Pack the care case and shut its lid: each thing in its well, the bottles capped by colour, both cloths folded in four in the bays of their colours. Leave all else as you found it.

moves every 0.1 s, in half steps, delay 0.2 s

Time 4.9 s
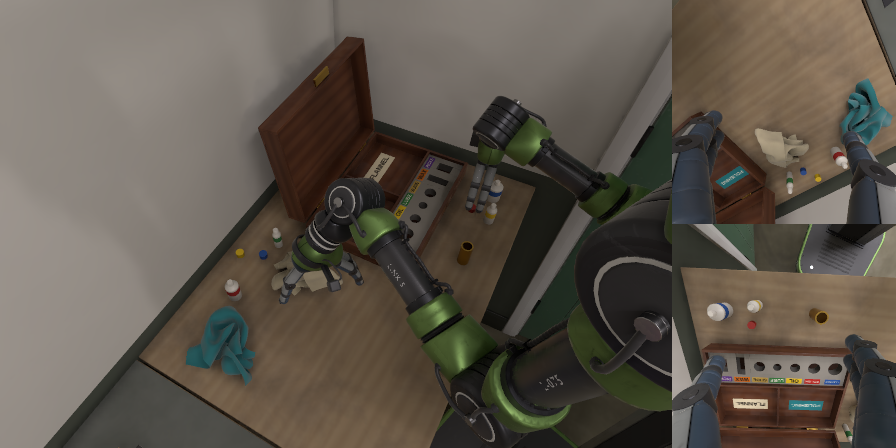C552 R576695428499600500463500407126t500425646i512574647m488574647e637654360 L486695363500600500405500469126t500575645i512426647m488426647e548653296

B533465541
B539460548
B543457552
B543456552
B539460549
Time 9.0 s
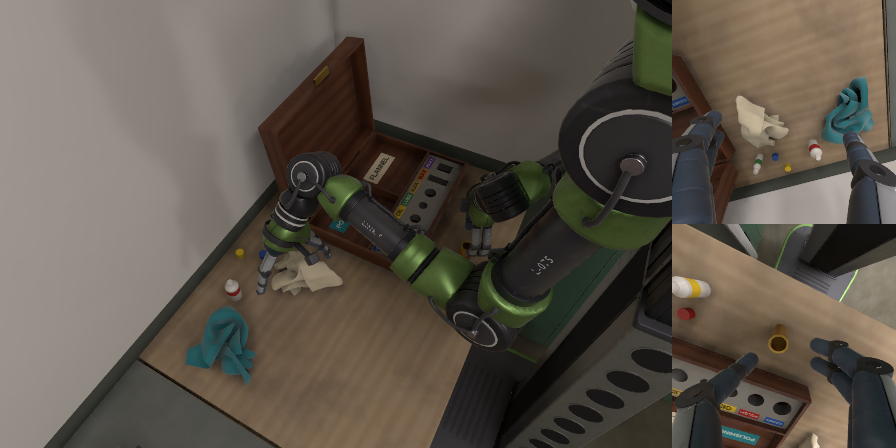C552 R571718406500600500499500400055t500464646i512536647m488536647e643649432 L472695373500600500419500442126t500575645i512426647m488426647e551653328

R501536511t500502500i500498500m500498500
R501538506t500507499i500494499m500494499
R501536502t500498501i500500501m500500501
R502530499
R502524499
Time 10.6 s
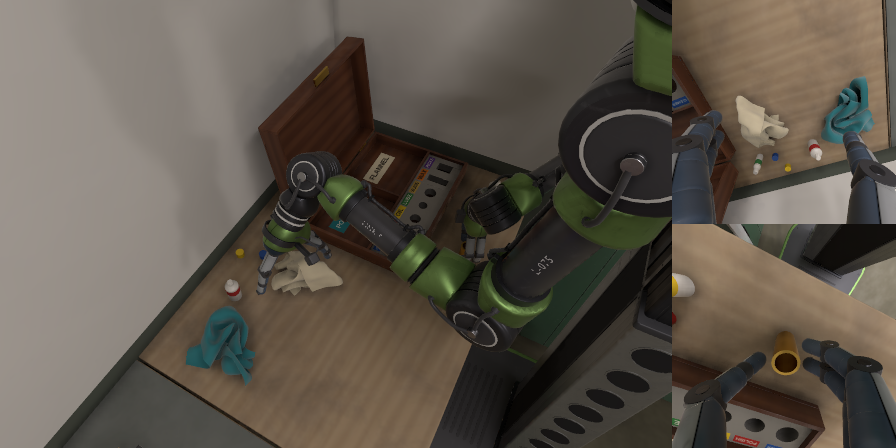C552 R571730408500600500499500400038t500472646i512527647m488527647e643649431 L472695373500600500419500442126t500575645i512426647m488426647e551653328

Rt500505500i500494500m500494500
Rt500505500i500494500m500494500
Rt500505500i500494500m500494500
Rt500501499i500499499m500499499
Rt500506498i500496498m500496498
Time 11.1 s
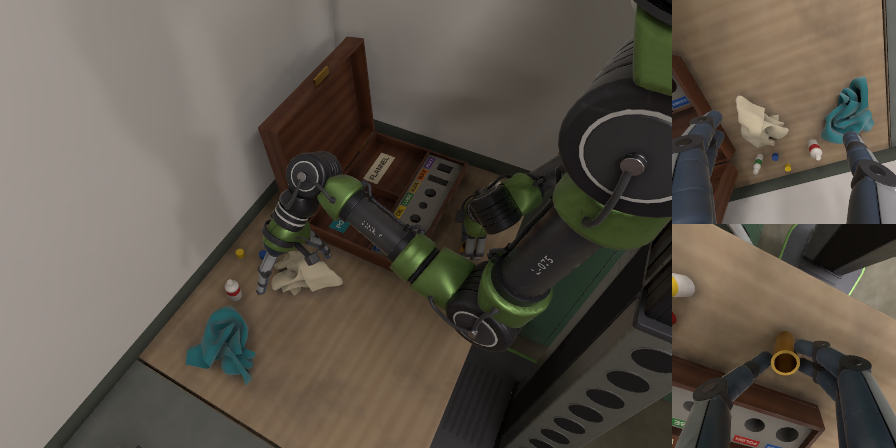C552 R571730408500600500499500400023t500479646i512519647m488519647e643649431 L472695373500600500419500442126t500575645i512426647m488426647e551653328

Rt500511496i500492497m500492497
Rt500514495i500490497m500489497
Rt500512495
Ri500490496m500489496
hold
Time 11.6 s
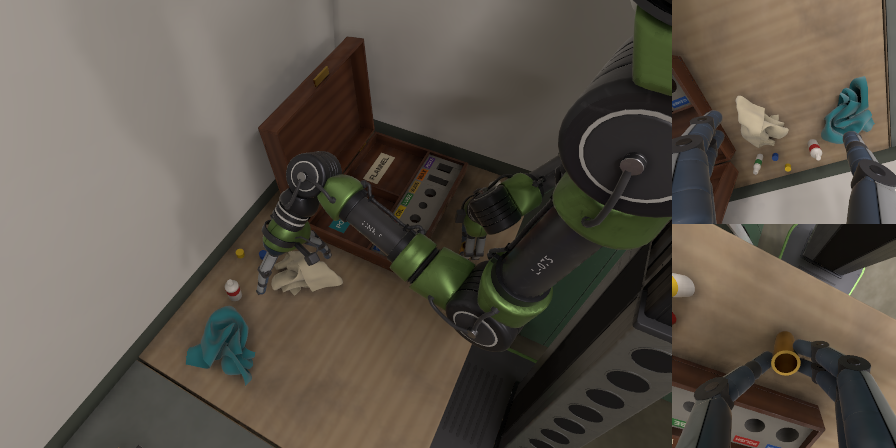C552 R571730408500600500499500400020t500481645i512518647m488518647e643649431 L472695373500600500419500442126t500575645i512426647m488426647e551653328

hold
hold
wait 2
R501480497
R501458497
R502434499500498500500
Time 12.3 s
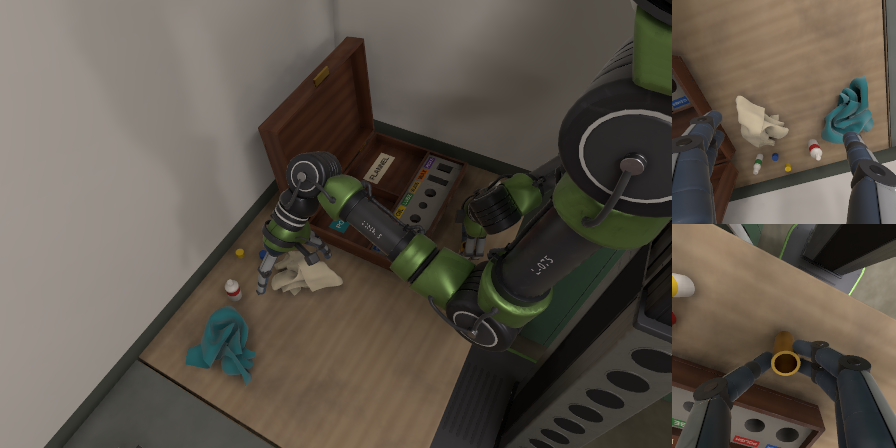C552 R571730408500600500499500400020t500481645i512518646m488518646e643649431 L472695373500600500419500442126t500575645i512426647m488426647e551653328

R502422504
R497426517
R490438534
R483460555
R478478573
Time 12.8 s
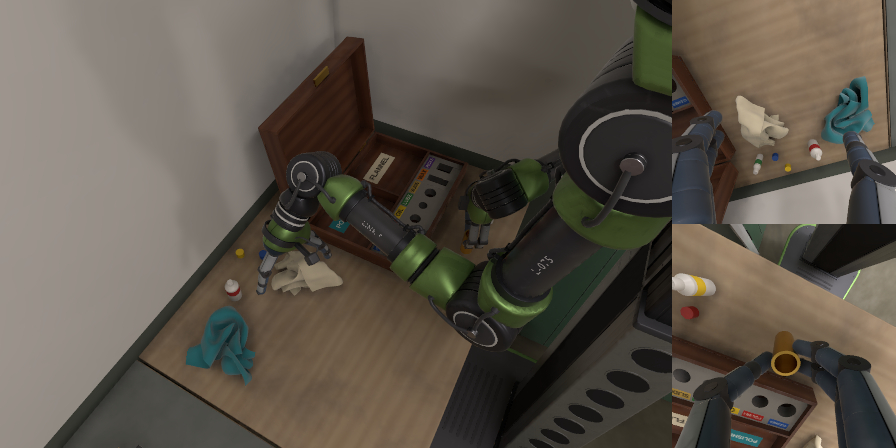C552 R570717409500600500500500400020t500481645i512518646m488518646e645648432 L472695373500600500419500442126t500575645i512426647m488426647e551653328

R476490586502500499500
R473494589
R474496591
R474496591
R475496593
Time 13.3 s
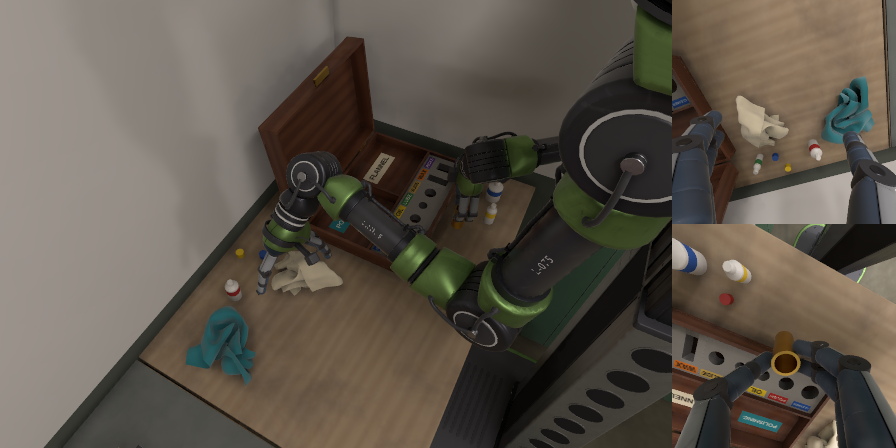C552 R566712424501600499500499400020t500481645i512518646m488518646e650648422 L472695373500600500419500442126t500575645i512426647m488426647e551653328

R472498592
R475502589
R475508584
R478514573
R483522560
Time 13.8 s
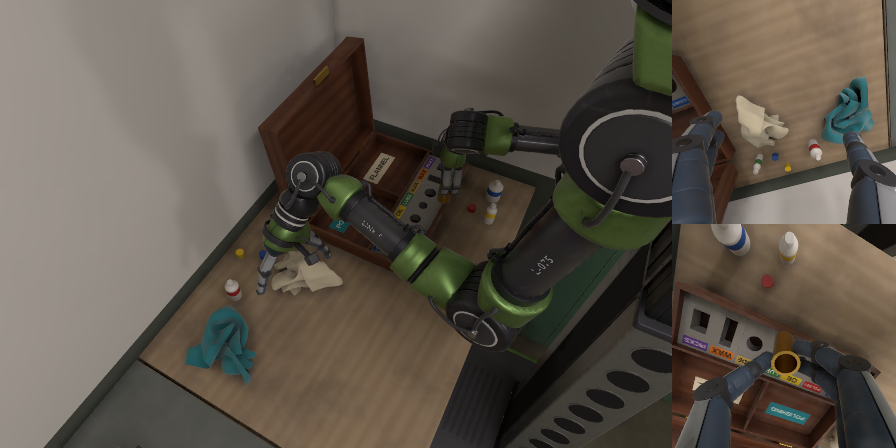C552 R560712444501600499500499400020t500481645i512518646m488518646e644650410 L472695373500600500419500442126t500575645i512426647m488426647e551653328

R489526541
R495526525
hold
R499506503
R500500500
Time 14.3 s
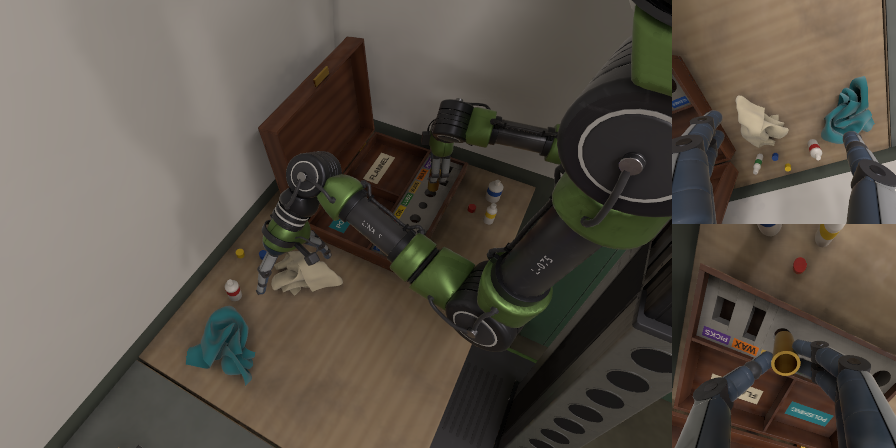C552 R556716456501600500500500400020t500481645i512518646m488518646e636652408 L472695373500600500419500442126t500575645i512426647m488426647e552653328

hold
hold
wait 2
R502502499
R502506499
R501510497
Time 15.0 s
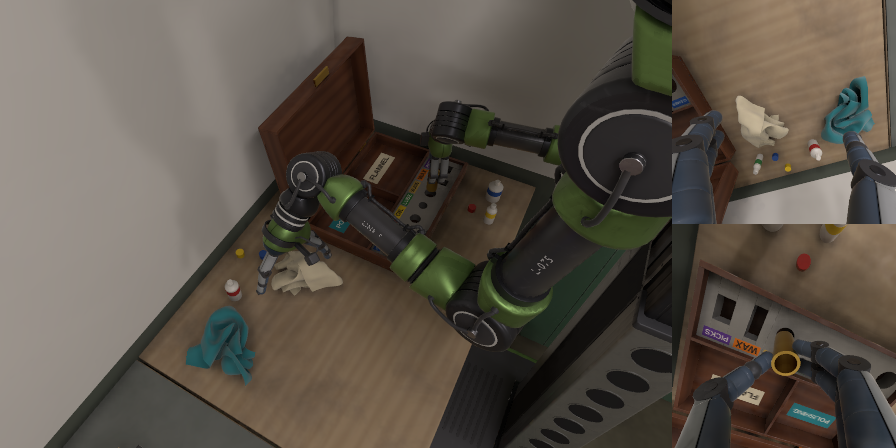C552 R556717457500600500500500400020t500481645i512518646m488518646e636652408 L472695373500600500419500442126t500575645i512426647m488426647e552653328

R501510497
R501510497
R502510499
R502510499
R502510499
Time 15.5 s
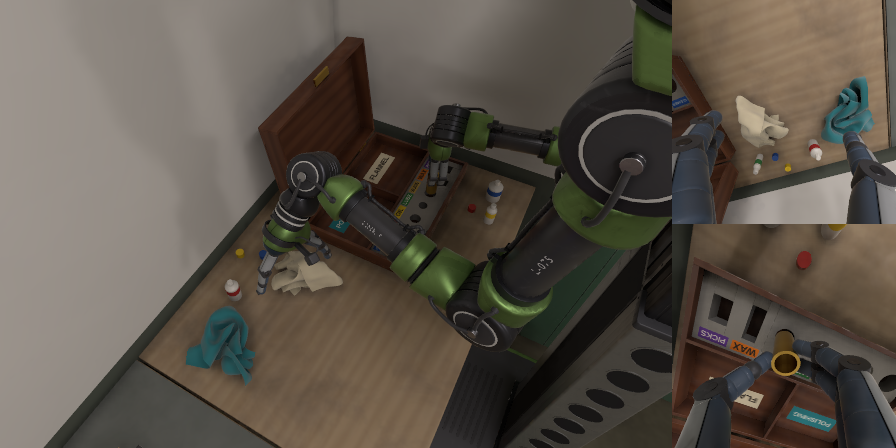C552 R556720457500600500500500400020t500481645i512518646m488518646e635652408 L472695373500600500419500442126t500575645i512426647m488426647e552653328

R502510499
R502510499
R502510499
R502510499
R501510497
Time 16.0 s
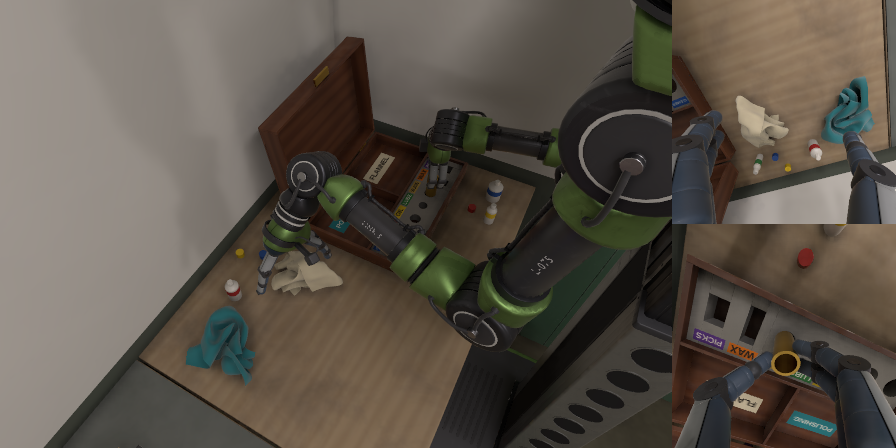C552 R556722457500600500500500400020t500481645i512518646m488518646e635652408 L472695373500600500419500442126t500575645i512426647m488426647e552653328

R501510497
R502510499
R502510499
R502510499
R501510497
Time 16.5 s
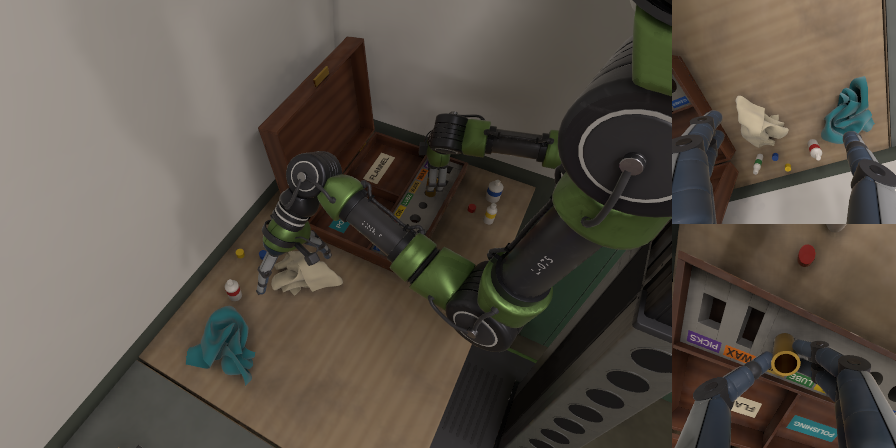C552 R556725457500600500500500400020t500481645i512518646m488518646e635652409 L472695373500600500419500442126t500575645i512426647m488426647e552653328

R501510497
R502510499
R502510499
R502510499
hold
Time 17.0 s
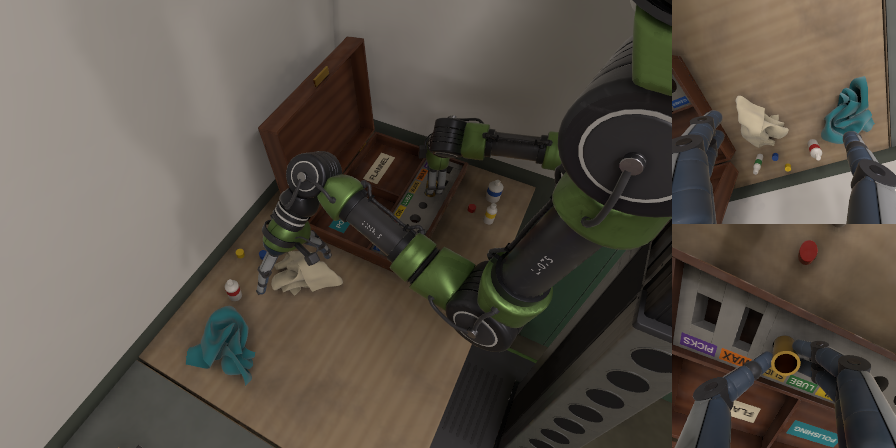C552 R556728457500600500500500400020t500481645i512518646m488518646e634652409 L472695373500600500419500442126t500575645i512426647m488426647e552653328

R502498499
Rt500512496i500492498
hold
hold
hold
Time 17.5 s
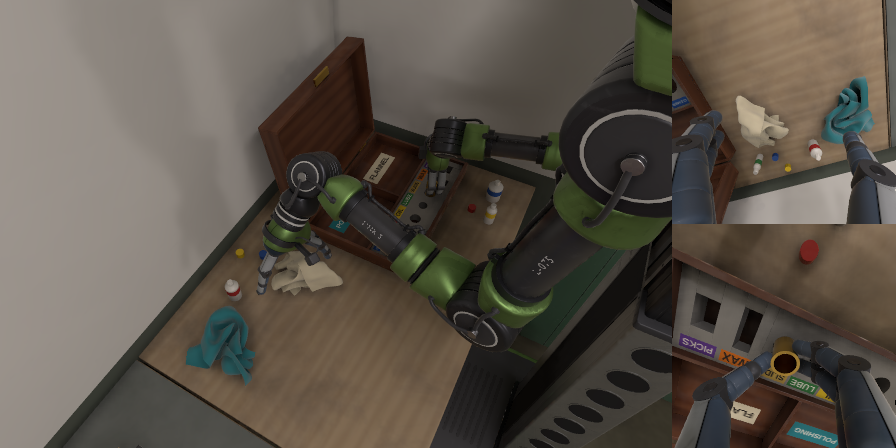C552 R556728457500600500500500400020t500481645i512517646m488517646e634652409 L472695373500600500419500442126t500575645i512426647m488426647e551653328

hold
Rt500509497i500493498m500492497
Rt500503499i500498499m500497499
R501500497t500499500i500501500m500501500
Rt500498500i500502500m500502500
Rt500497500i500503500m500503500
Rt500496500i500504500m500504500
Rt500490500i500510500m500510500
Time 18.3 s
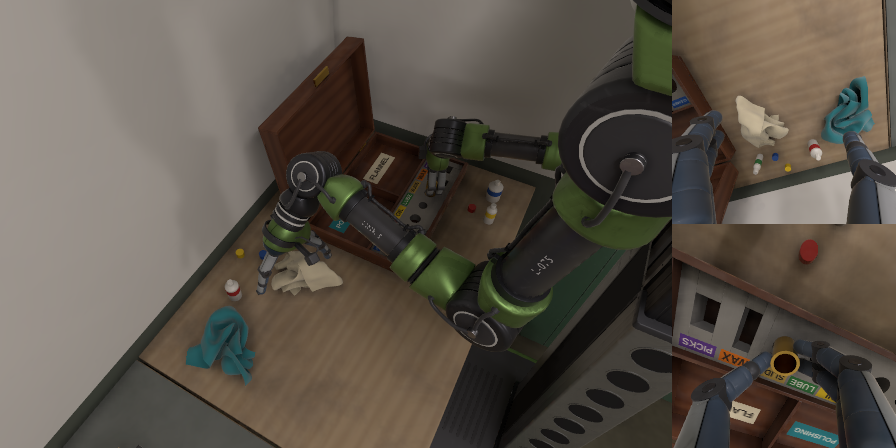C552 R556728457500600500500500400023t500479645i512519646m488519646e634652409 L472695373500600500419500442126t500575645i512426647m488426647e552653328

R502498499t500492500
hold
hold
hold
hold
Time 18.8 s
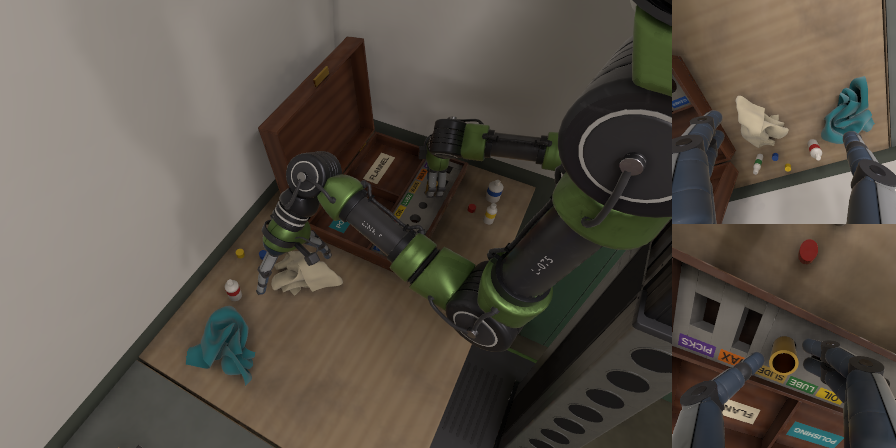C552 R556728457500600500500500400041t500470645i512528646m488528646e634652409 L472695373500600500419500442126t500575645i512426647m488426647e552653328

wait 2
R502478499
R502456499
R505434497500502500500
R513426496500504500500
R531434487500510500500
R548452476500516500500
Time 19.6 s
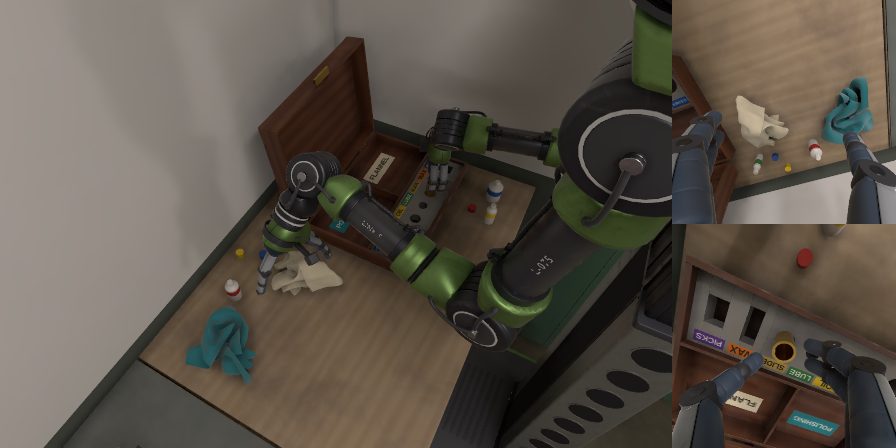C552 R556722457500600500500500400044t500469645i512530646m488530646e635652408 L472695373500600500419500442126t500575645i512426647m488426647e552653328

R568472466500522500500
R581486460500526500500
R589494455498528501500
R591498454498530501500
R591502454500528500500
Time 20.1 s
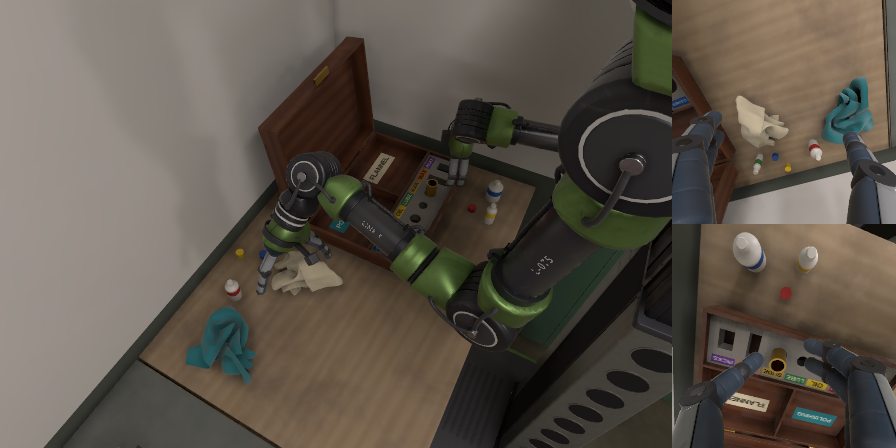C552 R569712451500600501486500401044t500469645i512530646m488530646e646649405 L472695373500600500419500442126t500575645i512426647m488426647e552653328

R588506456499524498500
R580512458499518498500
R569516463499514498500
R553520471
R537518479
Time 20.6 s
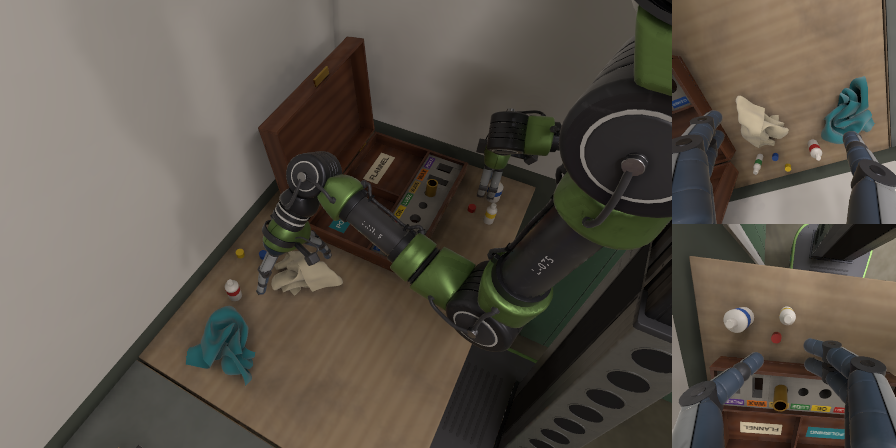C552 R587713441500600500468500405044t500469645i512530646m488530646e662641403 L472695373500600500419500442126t500575645i512426647m488426647e551653329

R521512487
hold
hold
hold
hold
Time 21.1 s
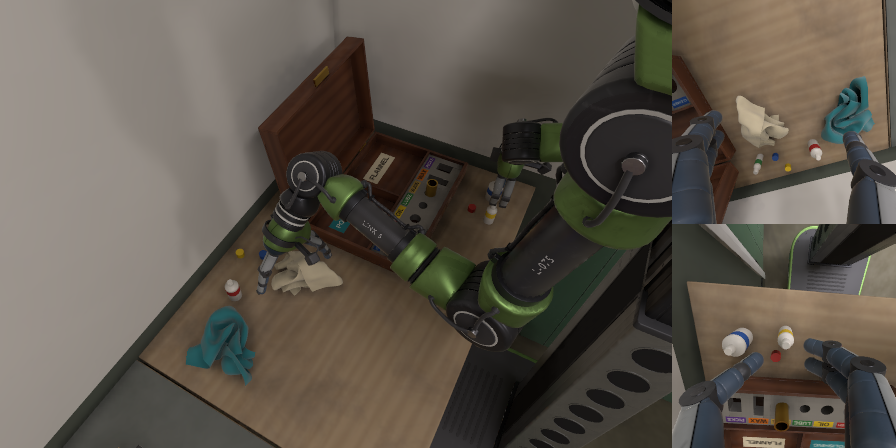C552 R593716438500600500466500406044t500469645i512530646m488530646e668638405 L472695373500600500419500442126t500575645i512426647m488426647e551653329

hold
hold
R499500498
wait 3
R500508500
R500518500501500502500
R498530501
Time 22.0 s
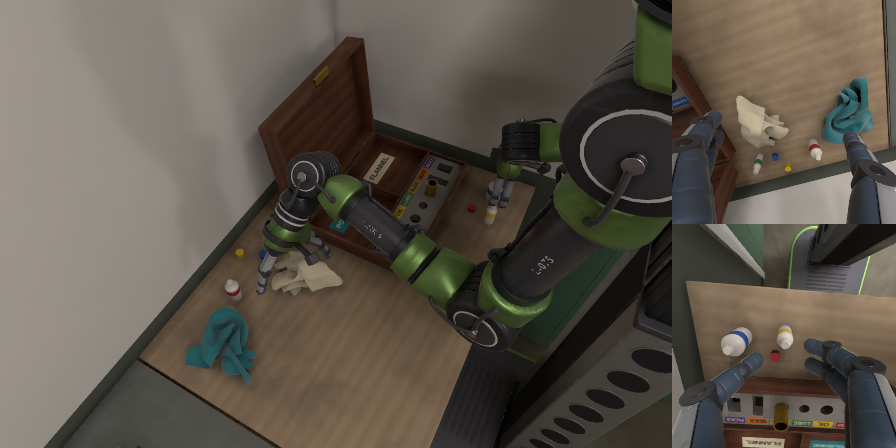C552 R593716438500600500466500406044t500469645i512530646m488530646e668638406 L472695373500600500419500442126t500575645i512426647m488426647e551653328

R497538499
R497542499
R497542499
R500540500
R500536500
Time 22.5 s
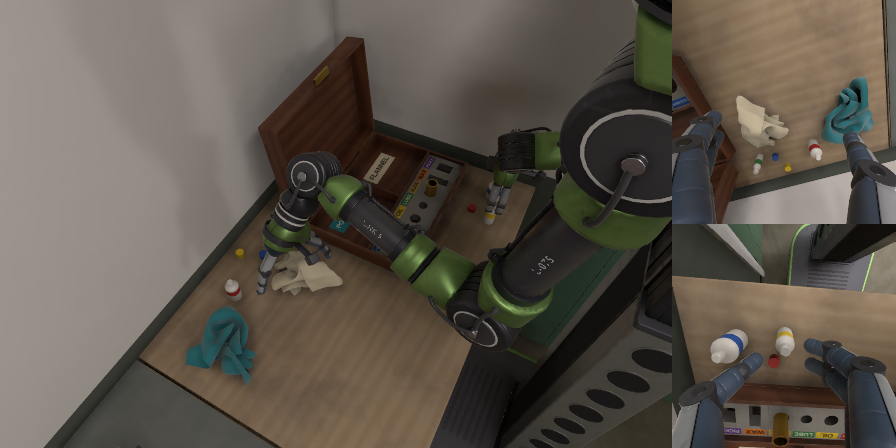C552 R592723438500600500466500406044t500469645i512530646m488530646e666639406 L472695373500600500419500442126t500575645i512426647m488426647e551653328

R502528499
R501520497
hold
hold
hold
